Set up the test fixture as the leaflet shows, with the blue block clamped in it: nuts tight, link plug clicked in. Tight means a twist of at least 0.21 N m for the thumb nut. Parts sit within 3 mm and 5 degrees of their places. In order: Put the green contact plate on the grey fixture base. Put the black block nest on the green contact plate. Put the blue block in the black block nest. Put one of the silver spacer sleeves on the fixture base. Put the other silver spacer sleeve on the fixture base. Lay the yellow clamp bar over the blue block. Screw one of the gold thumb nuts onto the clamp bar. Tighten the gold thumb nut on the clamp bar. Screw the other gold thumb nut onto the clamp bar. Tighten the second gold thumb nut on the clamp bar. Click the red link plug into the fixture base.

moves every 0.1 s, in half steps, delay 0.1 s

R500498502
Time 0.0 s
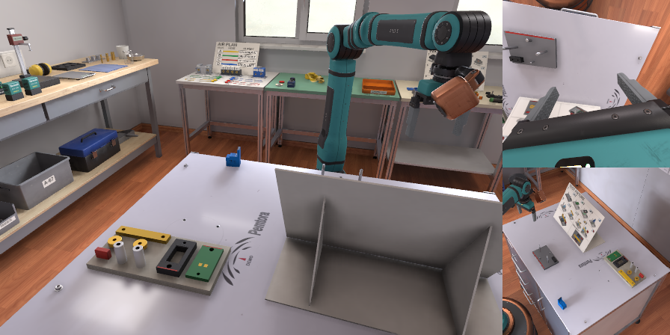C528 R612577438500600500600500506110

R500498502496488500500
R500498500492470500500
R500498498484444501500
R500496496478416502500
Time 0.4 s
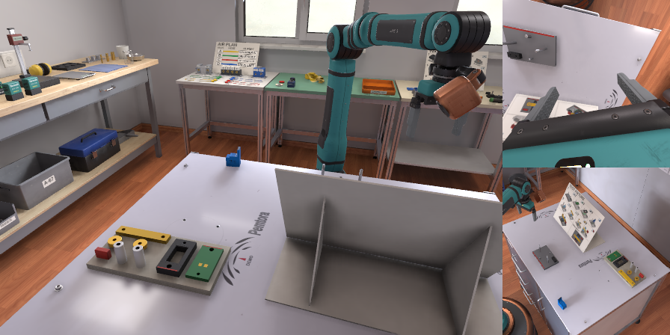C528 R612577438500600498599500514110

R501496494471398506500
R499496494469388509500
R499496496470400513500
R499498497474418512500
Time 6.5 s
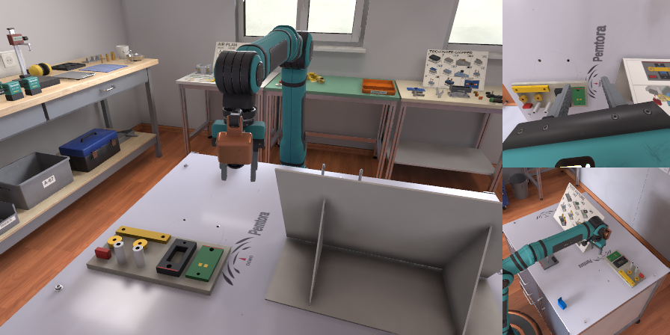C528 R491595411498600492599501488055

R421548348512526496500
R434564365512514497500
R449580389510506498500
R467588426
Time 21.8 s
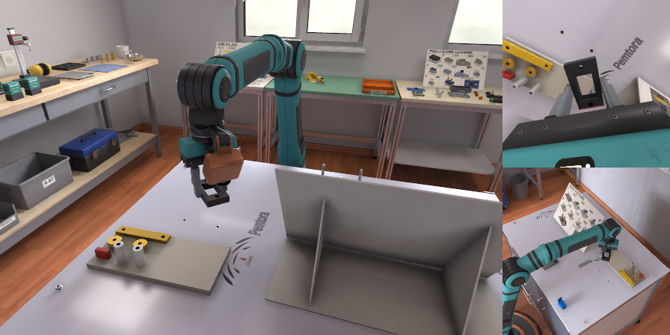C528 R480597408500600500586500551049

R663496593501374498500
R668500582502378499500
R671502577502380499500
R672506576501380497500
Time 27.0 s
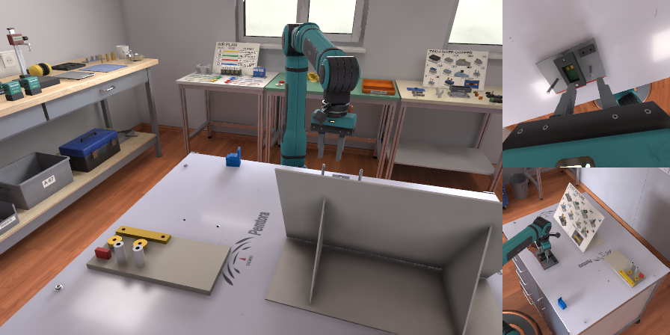C528 R553603461501600500412501548039

R344496598501580502500
R344498599501582502500
R342498601501582501500
R343498599500582503500
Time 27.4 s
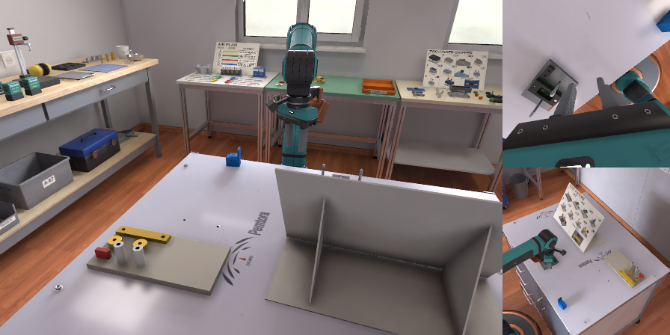C528 R530602475501600500439501579039

R341500599501582503500
R342500598501582503500
R345504598501580503500
R354520592501576502500
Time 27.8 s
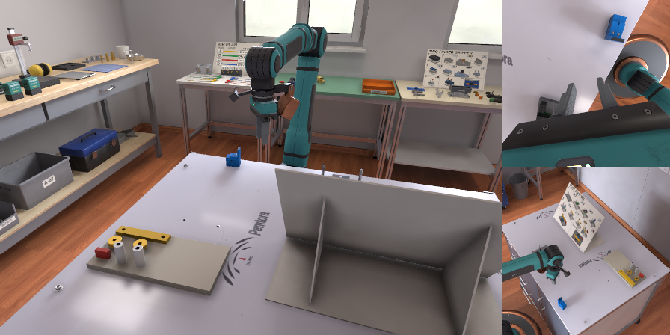C528 R506602489501600499477501597039

R371538584502568502500
R405554562502550502500
R440558541502532502500
R472546520
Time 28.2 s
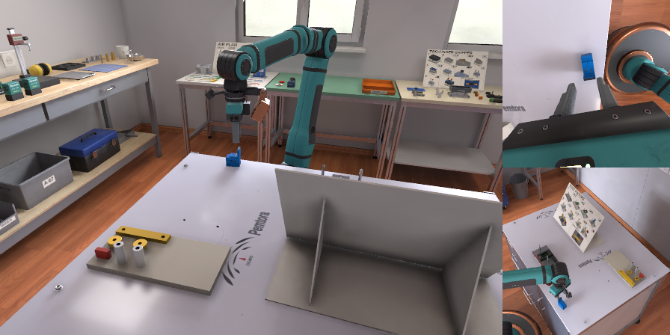C528 R488607501501600499510501599039

hold
hold
R498502502500500502500
hold
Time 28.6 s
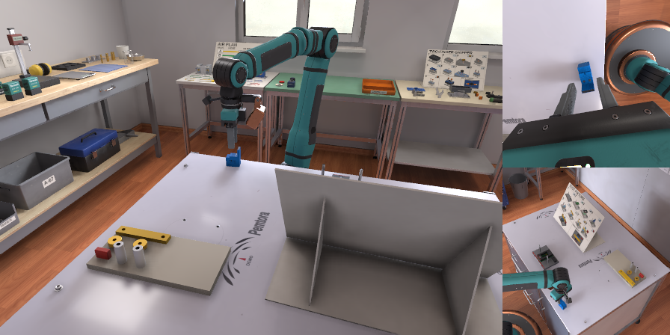C528 R485612502501600500515500599039

hold
R500518502
R502536502
R502556502
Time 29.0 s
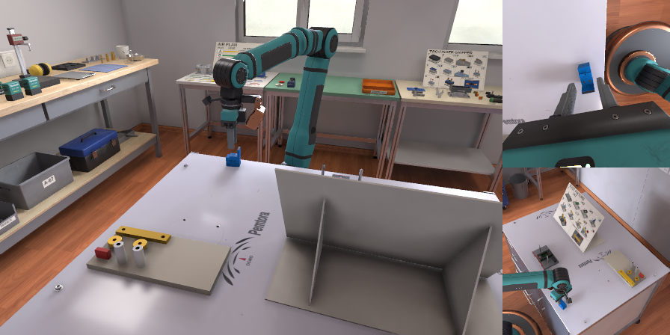C528 R485613502500600500515500599039

R502562500
R500556500
R500544502
R500528502
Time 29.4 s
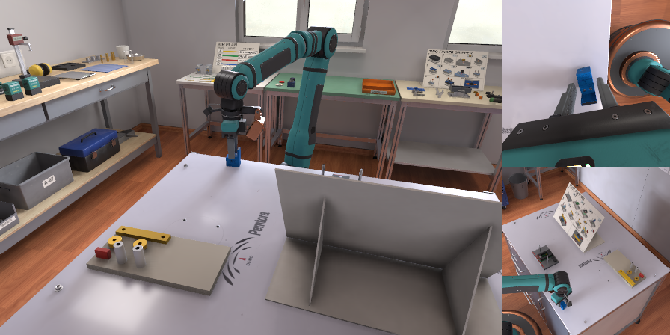C528 R485622502500600500515500599039

hold
hold
R500500502500500500476
hold
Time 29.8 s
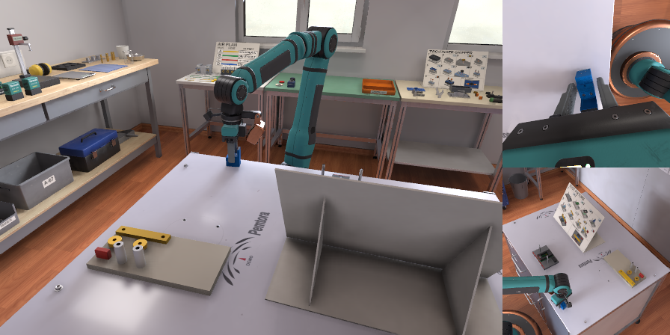C528 R485624502500600500515500599038

hold
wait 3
R502472502
R502442502
R504400499
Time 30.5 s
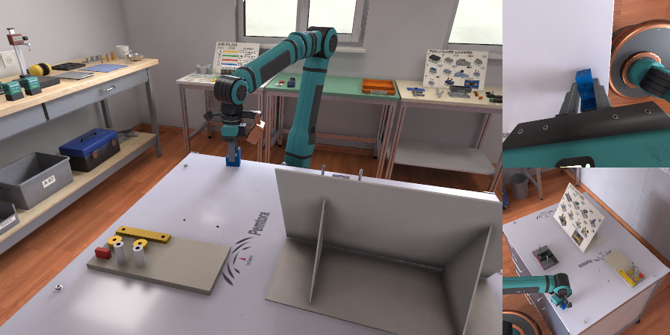C528 R485624502500600500515500599026

R508372497500504500500
R530366483500518500500
R558376467500536500500
R594408446500558500500
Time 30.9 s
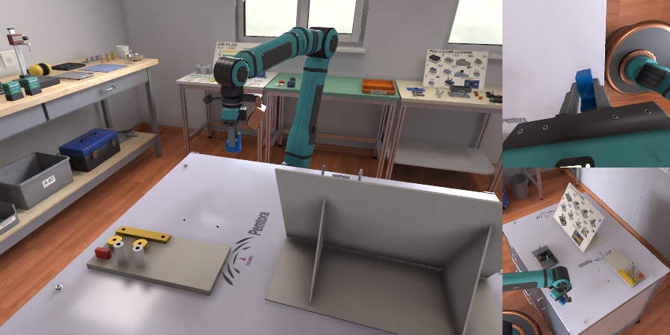C528 R486608501500600500517500599026

R624442428500576500500
R644472416498588499500
R654488411497594499500
R657496408497598499500
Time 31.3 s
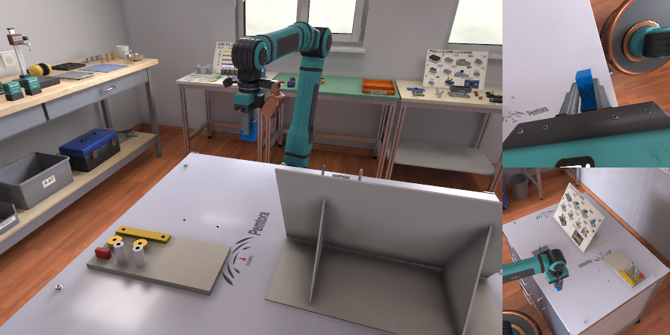C528 R501597492499600501548500587026

R659498409499600498500
R660500407497600497500
R661500407497600497500
R660500409497598498500
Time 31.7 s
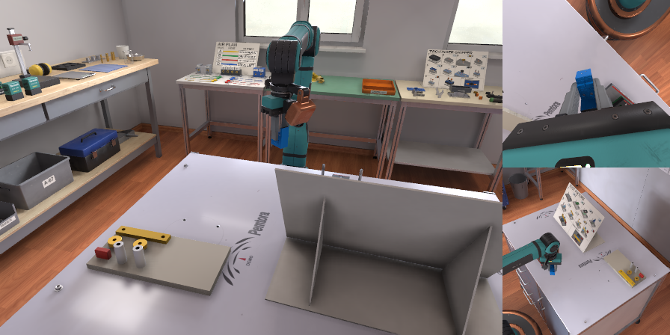C528 R524596478499600501585501553026

R658500407499598497500
R655506410499596498500
R647518414498592498500
R617544433498572498500
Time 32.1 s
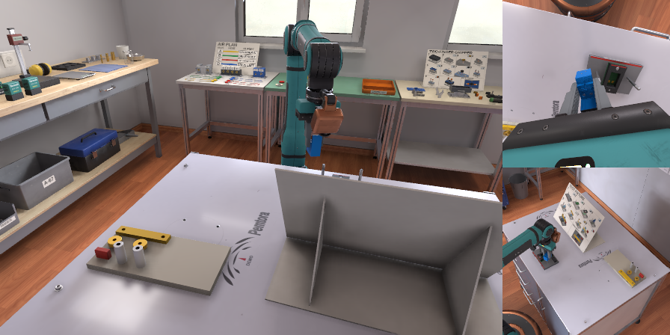C528 R548596464499600500600501505026

R585566454500552498500
R548578475500530498500
R524574490
R508554498
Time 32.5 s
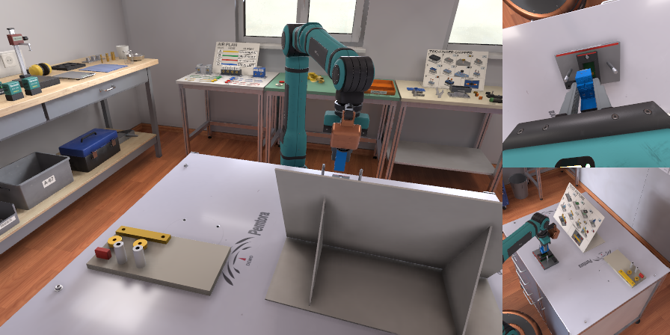C528 R563604455500600500596500472026

hold
hold
R501502502
hold
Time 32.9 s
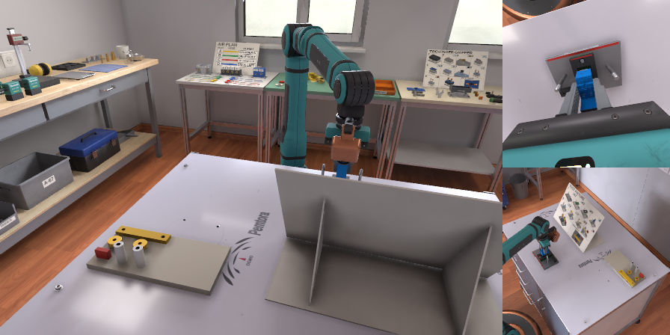C528 R564611454500600500595500470026

hold
hold
R499508503
R499516503
R499522503
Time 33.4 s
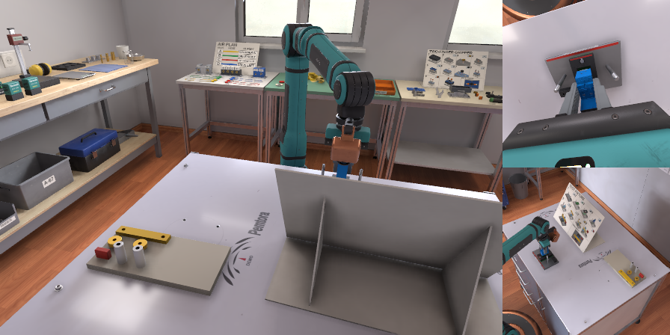C528 R564612454500600500595500470026

R499524503
R499528503
R499530503
R501524502
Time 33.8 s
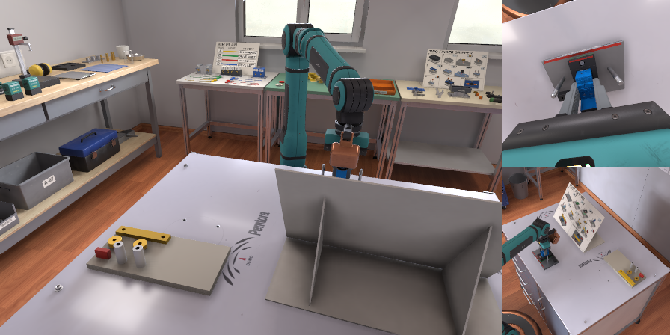C528 R564616454500600500595500470026

hold
hold
hold
hold
hold
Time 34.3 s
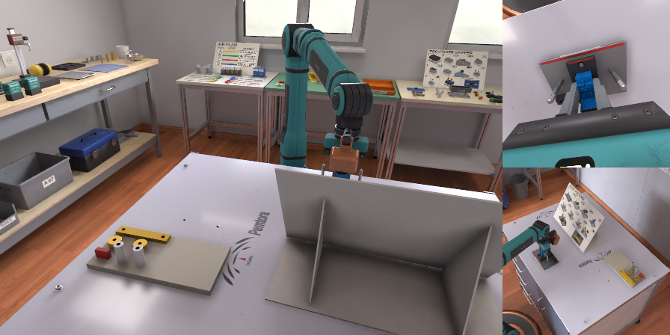C528 R564619454500600500595500470026

R499498503500500500510
R499498503500500500508
hold
hold
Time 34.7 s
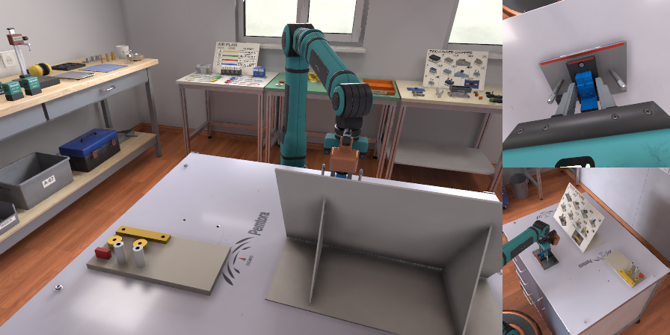C528 R564619454500600500595500470034

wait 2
R501470502
R498442501
R486412494500500500497
R465398484
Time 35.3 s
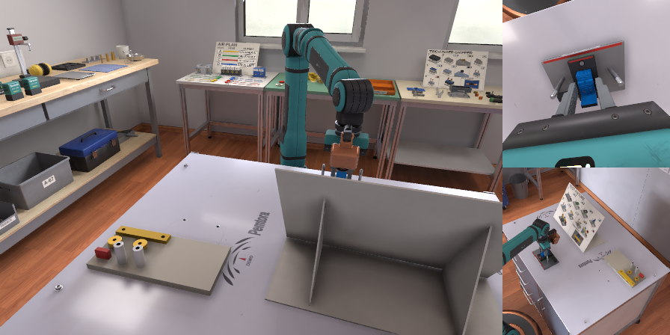C528 R564614454500600500595500470034

R428410464
R390430445
R360454429
R342472420
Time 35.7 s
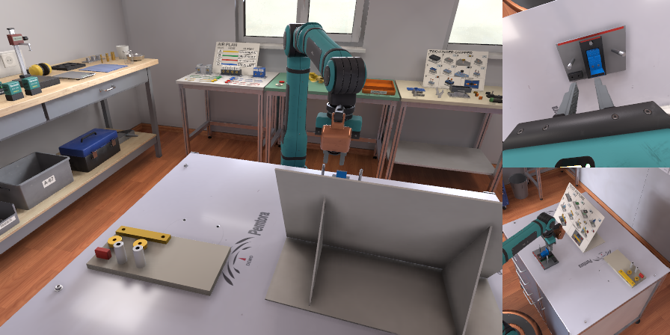C528 R554601449500600500595500469031

R335480416
R334486415
R333488413
R333492411
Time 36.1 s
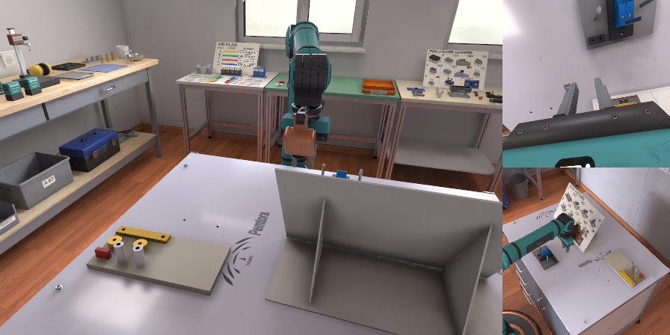C528 R530598436501600500595499470031

R334496408
R333502406
R335508406
R337512403
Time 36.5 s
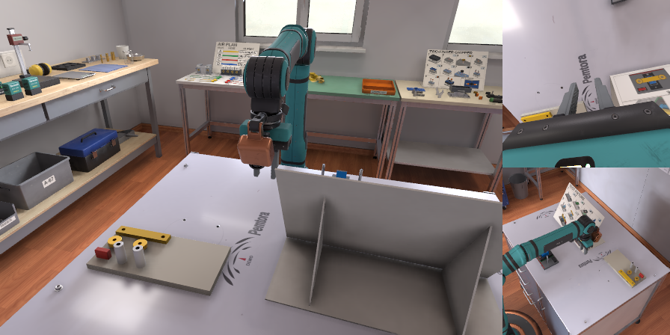C528 R505598422501600500595499469031

R339514403
R340516400
R342516400
R342514400
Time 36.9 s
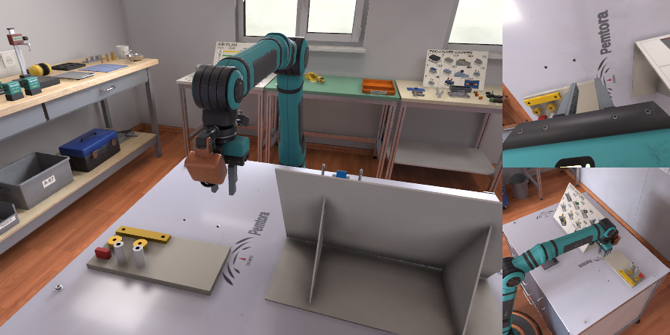C528 R481600407501600500595499470031

R342512399
R344510399
R352520405
R365532413
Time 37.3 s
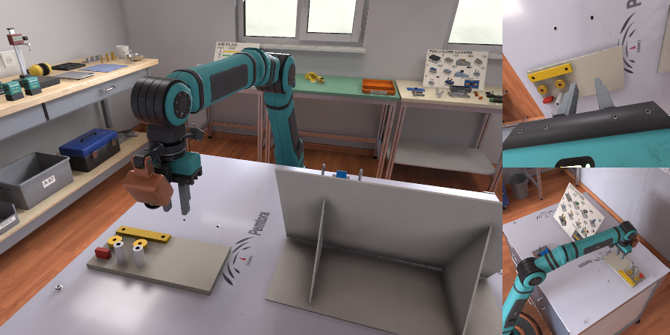C528 R457601392501600500595500470031

R400546436
R434552458
R468542479
hold
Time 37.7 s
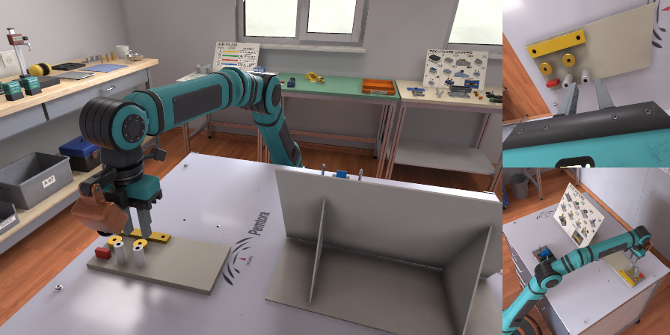C528 R442608382501600500595500470031

hold
hold
hold
R503498501
hold
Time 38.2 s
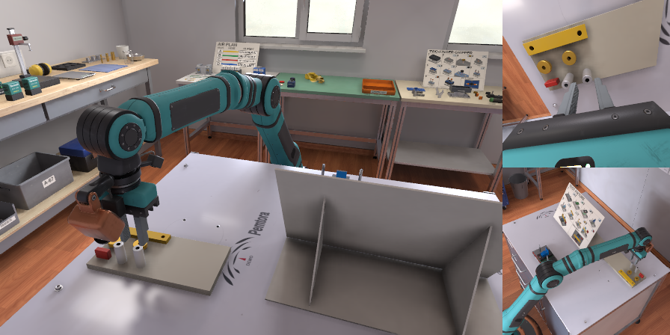C528 R441610381500600500595500470031

hold
R504496501
hold
R506496500
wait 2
